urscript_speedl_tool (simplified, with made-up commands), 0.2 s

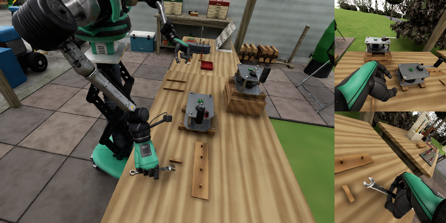R -20 562 348, 10 99 6, 27 3 -96, 2, tips 18 34 107, 18 56 108, 7 45 63, -11 42 56, -22 41 51. L 101 361 915, -6 72 -69, -100 0 8, 17, tips 15 -25 124, 15 -70 125, 6 -43 74, -10 -40 66, -21 -40 59. Base. Camera 1447, 3 62 78, 100 -5 0

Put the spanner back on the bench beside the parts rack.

right: speedl(in_tool([-0.030, 0.110, 0.005, -0.01, 0.00, 0.52]), a=5)
right: rq_move(255)
right: set_thumb([0.000, 0.000, 0.000])
right: set_index([0.000, 0.000, 0.000])
right: set_middle([0.000, 0.000, 0.000])
right: set_ring([0.000, 0.000, 0.000])
right: set_little([0.000, 0.000, 0.000])
left: speedl(in_tool([0.000, 0.000, 0.000, 0.00, 0.00, 0.00]), a=5)
left: rq_move(212)
left: set_thumb([0.000, 0.000, 0.000])
left: set_index([0.000, 0.000, 0.000])
left: set_middle([0.000, 0.000, 0.000])
left: set_ring([0.000, 0.000, 0.000])
left: set_little([0.000, 0.000, 0.000])
set_base([0.000, 0.000, 0.00])
